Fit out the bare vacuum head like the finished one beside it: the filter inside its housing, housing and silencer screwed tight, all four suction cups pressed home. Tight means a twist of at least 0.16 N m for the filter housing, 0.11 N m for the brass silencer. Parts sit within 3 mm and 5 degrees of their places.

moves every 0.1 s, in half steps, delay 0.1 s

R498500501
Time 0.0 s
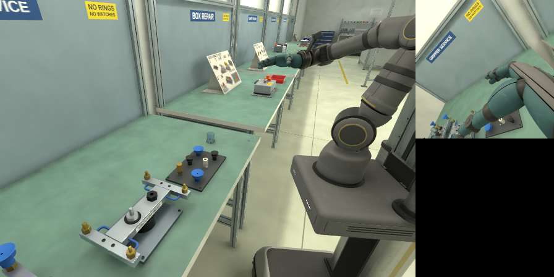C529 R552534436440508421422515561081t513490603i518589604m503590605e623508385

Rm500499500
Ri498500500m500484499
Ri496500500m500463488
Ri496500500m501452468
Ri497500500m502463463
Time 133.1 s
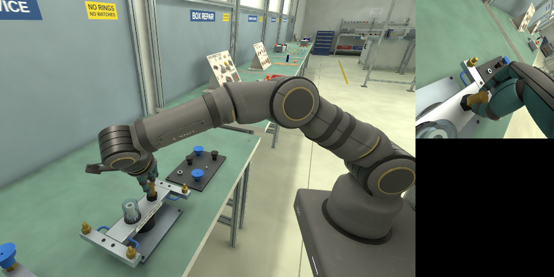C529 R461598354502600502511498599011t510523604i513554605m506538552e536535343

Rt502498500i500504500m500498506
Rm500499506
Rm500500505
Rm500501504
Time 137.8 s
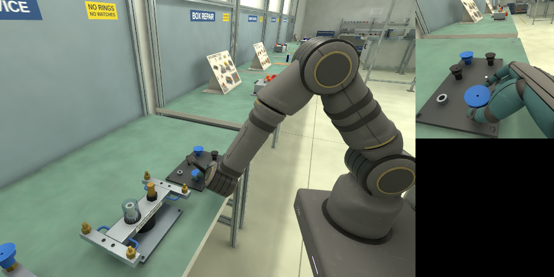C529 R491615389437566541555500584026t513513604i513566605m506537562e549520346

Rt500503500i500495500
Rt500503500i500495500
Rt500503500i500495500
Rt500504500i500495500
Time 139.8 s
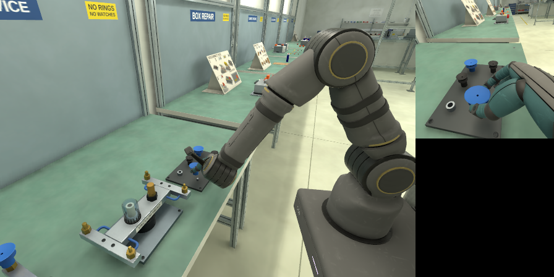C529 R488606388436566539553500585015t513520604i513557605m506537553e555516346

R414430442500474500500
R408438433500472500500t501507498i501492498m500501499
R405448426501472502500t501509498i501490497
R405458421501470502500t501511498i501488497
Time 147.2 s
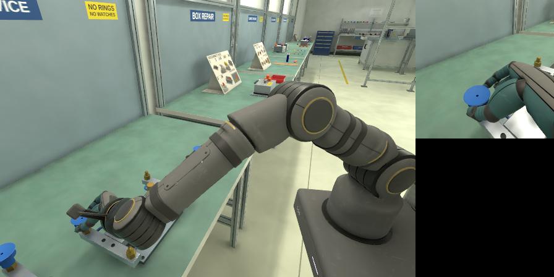C529 R433598327421561493490498599024t514514605i513562605m506538553e537535331

hold
Rm500500505
Rm499500505
Rm499500505
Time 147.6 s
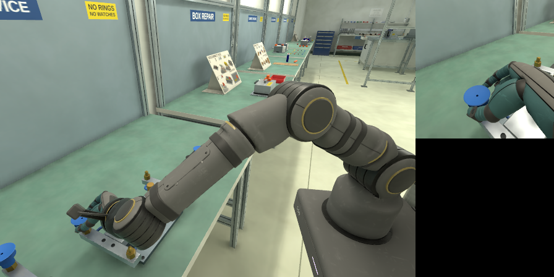C529 R433598327421561493490498599024t513514605i513564605m506537558e537535331

hold
hold
R517490504t500495500i500506500
R534478507t500493500i500508500
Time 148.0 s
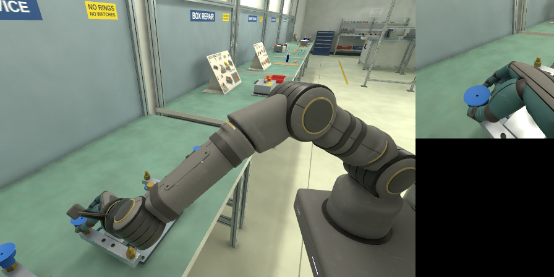C529 R433598327421561493490498599024t513514605i513564605m505537562e537535331

R543470525
R544470546500504500500t500496500
R536478578499508498500
R532484604499512498500
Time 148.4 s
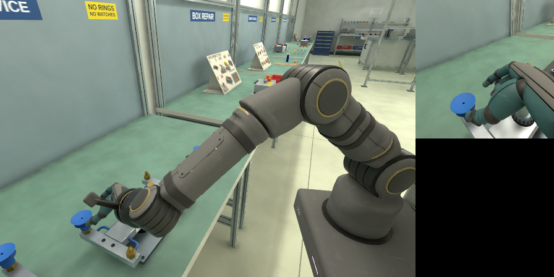C529 R439594331421561494491498600034t513508605i513571605m505537562e542529333

R530490624499514498500
R531494632499516498500
R537498635499516498500
R543500634499516498500
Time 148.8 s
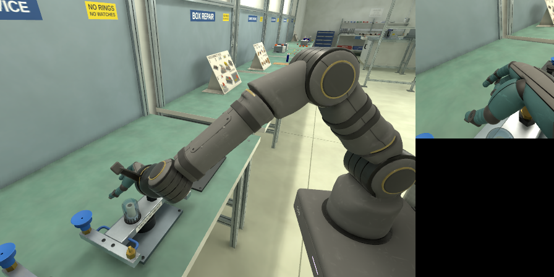C529 R444593351421562500498499600035t513507605i513572605m505537562e546523339

R548504632499516498500
R554506629499518498500
R559510627499518498500
R564512623499518498500
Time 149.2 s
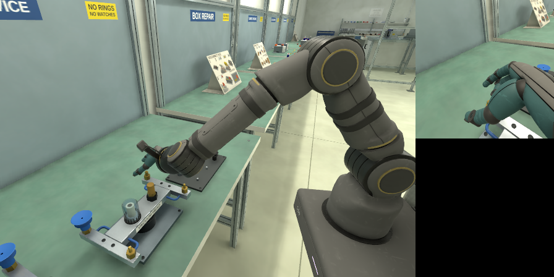C529 R452593372422562506507499600035t513507605i513572605m505537562e550519345

R570512620499516498500
R576516615499518498500
R581518611499518498500
R586520609499518498500
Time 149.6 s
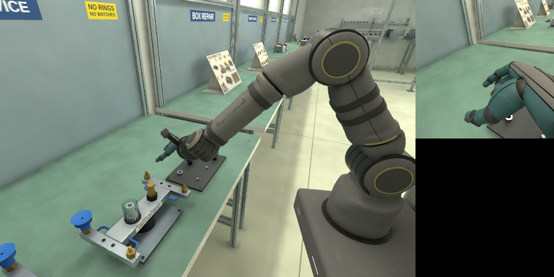C529 R464596392423563514517499599035t513507605i513572605m505537562e554517349

R590522602499518498500
R593526599499518498500
R597530593497518499500
R601534587499518498500
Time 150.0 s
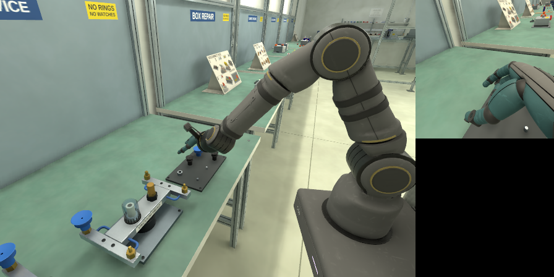C529 R479599409426564521526500596035t513507605i513572605m505537562e557515353

R600538581499518498500
R591540569499516498500
R559538555499512498500
R524534540
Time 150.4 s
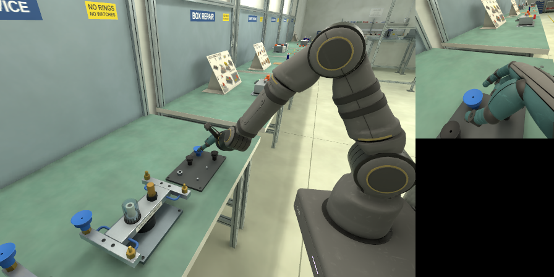C529 R495606422428564527536500593035t513507605i513572605m505537562e559515357

R501524523
hold
hold
hold
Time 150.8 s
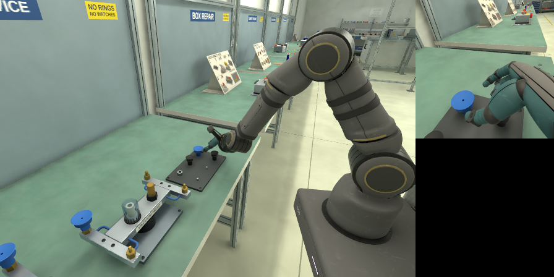C529 R496609426429565528537500593035t513507605i513572605m505537562e557517360

hold
hold
hold
hold
R497500499
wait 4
R491506504500502500500
R480514509
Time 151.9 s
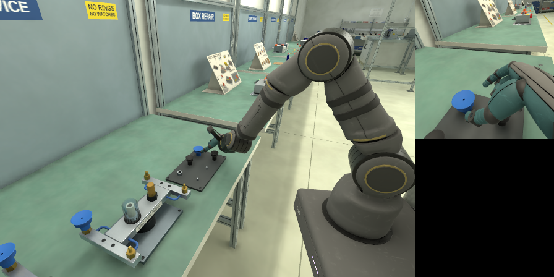C529 R496609426429565529537500593035t513507605i513572605m505537562e556517360

R471520513
R469522514
R471520513
R474520511
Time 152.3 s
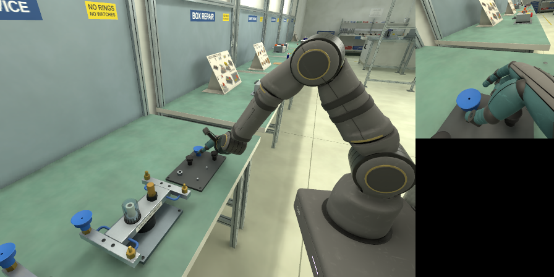C529 R492612427429565529538500592035t513507605i513572605m505537562e553520361

R481514506
hold
hold
hold
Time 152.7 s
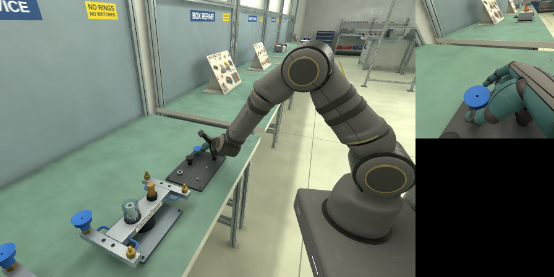C529 R489615429429565529538500592035t513507605i513572605m505537562e550523362

hold
Rt500505500i500495500
hold
Rt500505500i500495500
Rt500504500i500495500
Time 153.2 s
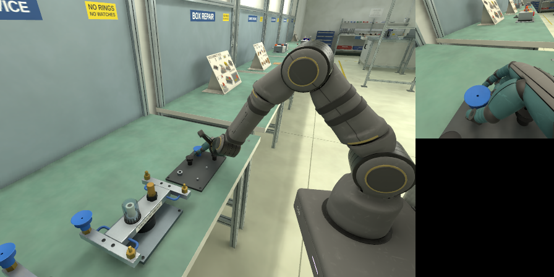C529 R489615429429565529538500592029t513511605i513568605m505537562e550523362

Rt500504500i500495500
Rt500504500i500495500
Rt500504500i500495500
Rt500504500i500495500
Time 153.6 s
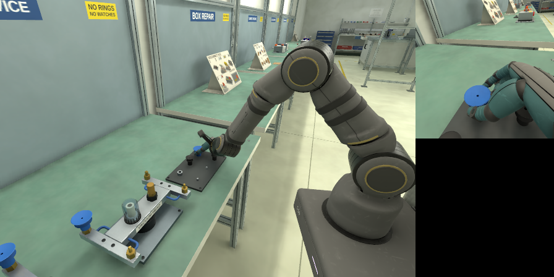C529 R489615429429565529538500592022t513515605i513562605m505537562e550523362

Rt500504500i500495500
Rt500502500i500497500
Rt500505499i500495499
Rt500509498i501491498m500500497
Rt500510498i501490498
